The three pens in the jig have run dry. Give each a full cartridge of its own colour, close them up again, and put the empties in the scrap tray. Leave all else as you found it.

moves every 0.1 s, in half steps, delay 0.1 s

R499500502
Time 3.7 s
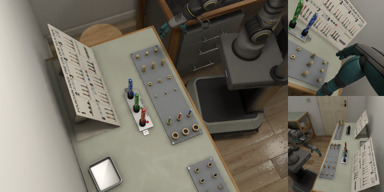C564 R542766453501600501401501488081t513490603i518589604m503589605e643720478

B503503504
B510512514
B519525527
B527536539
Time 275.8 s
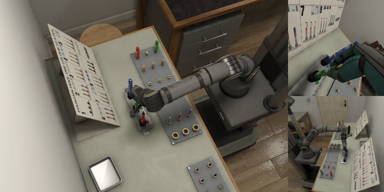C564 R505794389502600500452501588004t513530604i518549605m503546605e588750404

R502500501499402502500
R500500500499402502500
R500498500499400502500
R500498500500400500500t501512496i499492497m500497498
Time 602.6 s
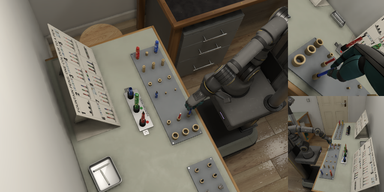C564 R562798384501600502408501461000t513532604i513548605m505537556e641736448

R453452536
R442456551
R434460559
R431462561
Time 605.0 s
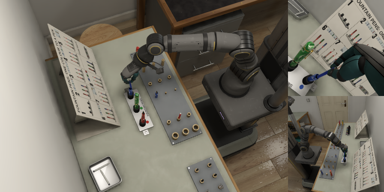C564 R497783406501600502408502461000t513532604i514548606m505537556e598737421

hold
hold
hold
hold
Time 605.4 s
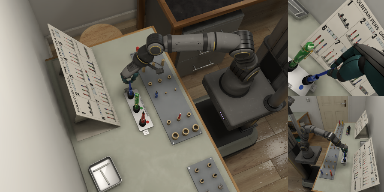C564 R497783406501600502408501461000t513532604i513548605m505537557e598737421

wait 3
R501500502
R503500505
R503502505
R501504504
R499510502
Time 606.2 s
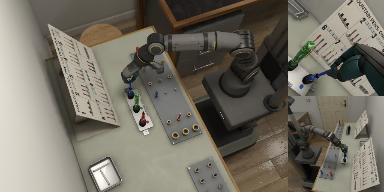C564 R498783406501600502408501461000t513532604i513548605m505537557e598737422

R499512502
R499516502
R499516502
R499518502
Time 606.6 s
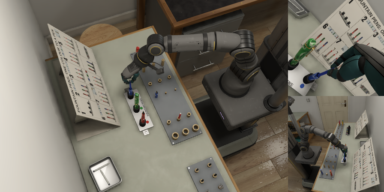C564 R498785406501600502408501461000t513532604i513548605m505537557e598737422

R501516502
hold
hold
hold
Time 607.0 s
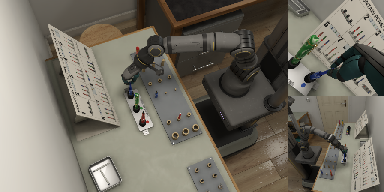C564 R498788407501600502408501461000t513532604i513548605m505537557e599737422

hold
R498502499
R498506499
R499510498
R500512500
R500514500
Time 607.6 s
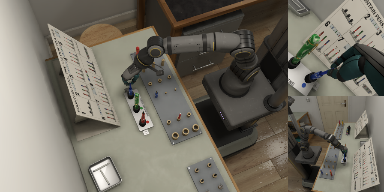C564 R498788406501600502408501461000t513532604i513548605m505537557e598737422

R500514500
R499516502
R499516502
R498516501
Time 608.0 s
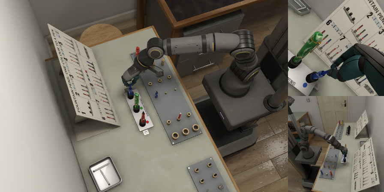C564 R498791406501600502408501461000t513532604i513547605m505537557e598737422

R498516499
R498516499
R498516499
R498516499
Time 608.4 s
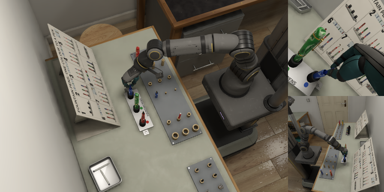C564 R498793406501600502408501461000t513532604i513547605m505537557e598737422

R499514502
R499514502
R499514502
R499516502
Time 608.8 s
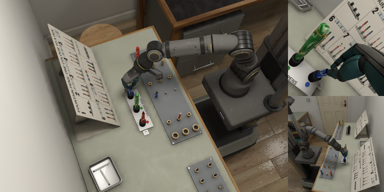C564 R498796406501600502408501461000t514532604i513547605m505537557e598737421

hold
Rt499504499
hold
hold
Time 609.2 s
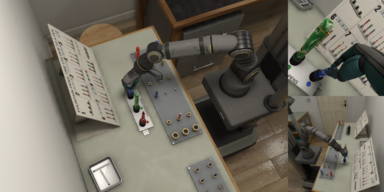C564 R498798406501600502408501461000t514532604i514547605m505537557e597737421

hold
Rt500502500i500498500
Rt501500500i500499500
Rt500499500i500501500
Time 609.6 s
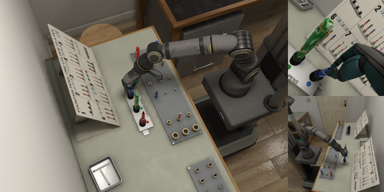C564 R498798406501600502408501461000t513531605i513548605m505537557e597737421

Rt500498500i500502500
Rt500498500i500503500
Rt500497500i500503500
R500500500t499492500i499508500m500500502
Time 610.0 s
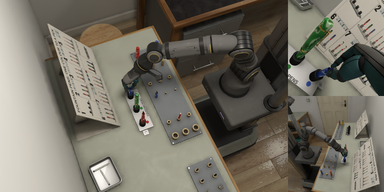C564 R498798407501600502408501461001t514529605i513549605m505537557e597737421

Rm500499503
Rm500499503
Rm500500502
Ri500501500m500500502
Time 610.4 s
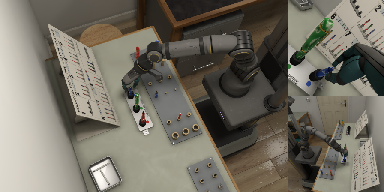C564 R498798407501600502408501461012t513522605i513557605m505536560e597737421

hold
Rm500500501
hold
R500496500
R500492500
R500484500
R499474502
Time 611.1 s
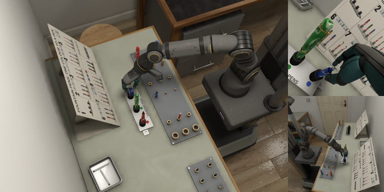C564 R498797406501600502408501461013t513521605i513558605m505536562e597737421

R499466502
R498462499
R497468497
R497480497
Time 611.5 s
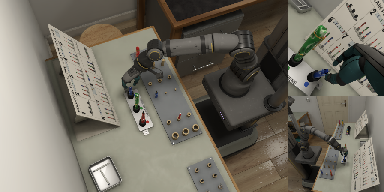C564 R498793407501600502408501461013t513521605i513558605m505536562e598737422

R498490499
hold
hold
hold
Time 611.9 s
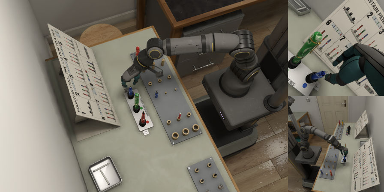C564 R498790406501600502408501461013t513521605i513558605m505536562e598737422

hold
Rt500496500i500505501m500500504
Rt500487501i500515502m499503518
Rt500476501i503524501m498521536
Rt500474499i503524498m497542538
Rt500481497i505516497m499549523
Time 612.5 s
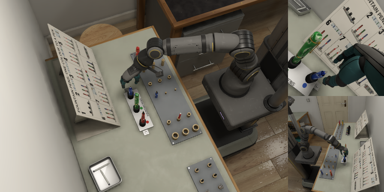C564 R498790406501600502408501461035t513509606i513573607m504540582e598737422

Ri503508498m500531506
Rm501517499
hold
R502500501t500502501i500497501m500496500
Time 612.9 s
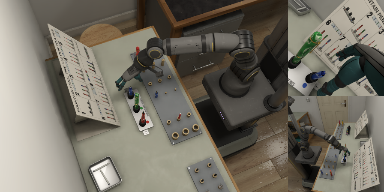C564 R498790406501600502408501461081t513490604i518589604m503586605e598737422

R512500502t500508501i500491501m500488500
R527500502t500511501i500489501m500487500
R547502502t500511501i500488500m500488500
R565502501t500509500i500490499m500488500
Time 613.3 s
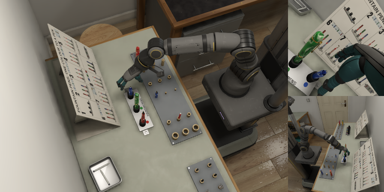C564 R499790406501600502408501461071t512496604i518580606m504578605e600736422

R577504501t500505499i500489500m500488500
R580508499t500503498i500488500m500489500
R577516501t500507499i500490500m500495500
R570526503t500510500i500495500m500496500
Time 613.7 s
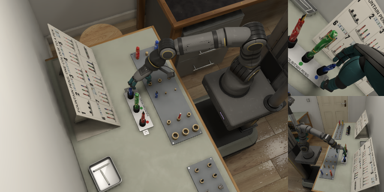C564 R510791406500600502408501461047t513505605i518566605m504564605e610732428

R566534503t500512500i500497500
R564540503t500502500i500497500m500498500
R554548500t500501500i500499500
R542556498t500501500
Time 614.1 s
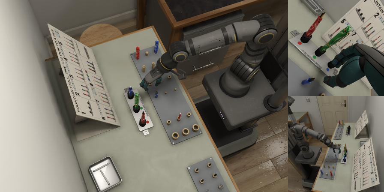C564 R521796407500600502408501461031t513516605i517560605m504560605e618731436

R523566499t500505500i500498500m500499500
R511572499t500502500i501500500m500501500
R502568499t500503500i500499500m500499500
R501558498t500501500i500501500m500501500
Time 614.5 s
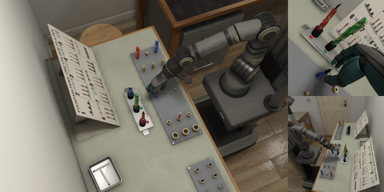C564 R527805407501600502408501461028t513518605i518559605m504559605e620731437

R500542500
R500530500
R500518500
hold
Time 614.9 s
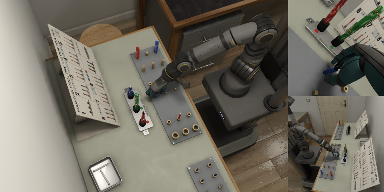C564 R527813406501600502408501461028t513519605i518559605m504560605e617731435

hold
hold
hold
Rt500506500i500495500m500495500
hold
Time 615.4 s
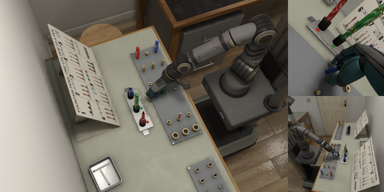C564 R527814406501600502408501461028t513519605i518559605m504560605e617731434

Rt500505500i500495500m500495500
Rt500505500i500495500m500495500
Rt500505500i500495500m500495500
Rt500505500i500494500m500495500
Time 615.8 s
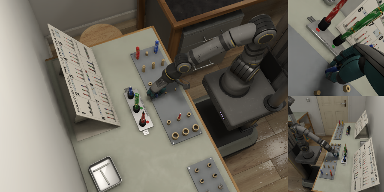C564 R527814406501600502408501461014t513526605i518553606m504553605e617731434

Rt500505500i500494500m500495500
Rt500505500i500494500m500495500
Rt500500499i500499500m500495500
Rt500505498i500496498m500499499
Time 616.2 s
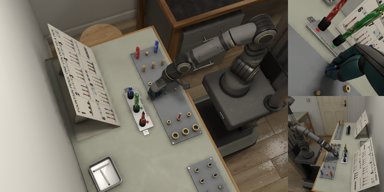C564 R527814406501600502408501461007t513529605i518548606m504548606e617731434

Rt501510496i499493497m500499498
Rt501511496m500499498
Rt501510497m500498499
Rm500497499
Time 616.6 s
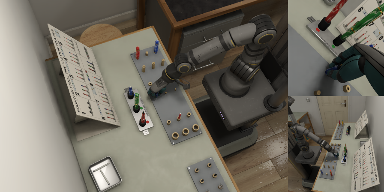C564 R527814406501600502408501461005t513530604i518547606m503549605e617731434

R499500502
R499498502
R499494502
R499490502
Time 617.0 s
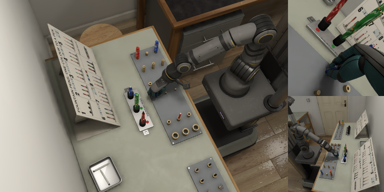C564 R527814406501600502408501461005t513531604i518548606m503549605e617731434

R499484502
R499478502
R502472501
R500468500500496500500
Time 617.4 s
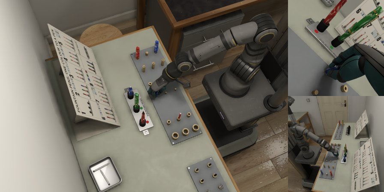C564 R527812406501600502408501461005t513531604i518548606m503549605e618731435

R498466499500490500500
R492460500500480500500t500508498m501496498
R485450500501470498500
R479444500499460498500
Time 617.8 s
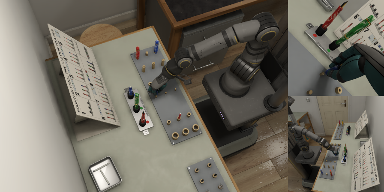C564 R527806406500600502410501456005t513530604i518547606m504549605e619731437

R473442500499456498500
R468446501498454499500
R464454502499452502500
R460462500499452502500
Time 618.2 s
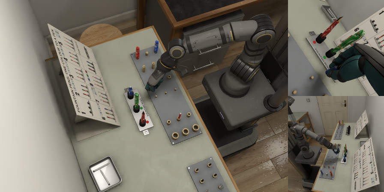C564 R523798406501600502423502436005t512530605i517547605m504549605e616731434

R460466502499450502500t501510497i500494498e437516439
R458468500498450499500t501512496i500493497m500496498
R459468498498450499500t501513496m500495498
R459468498500452500500
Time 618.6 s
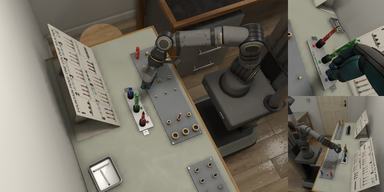C564 R516792407501600502443502418004t513530605i518546605m504549605e607733426

R460470500499452502500
R460474502500452500500
R460478502498452499500
R460484502498452499500
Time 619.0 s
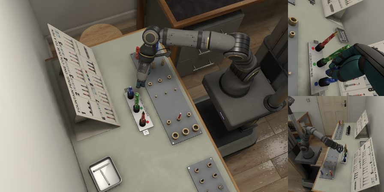C564 R510787406500600502466502406003t513531605i518546605m504549605e595739420

R460492500498452499500
R458498500498452499500
R458500500500452500500
R461504503500456500500
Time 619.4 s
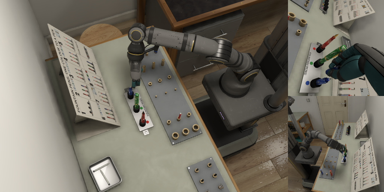C564 R503785406500600501492501400003t513531604i518545605m504549605e580748421

R468506503500462500500
R478508504498472499500t502511496i499494498m500493497
R487510502
R493510502
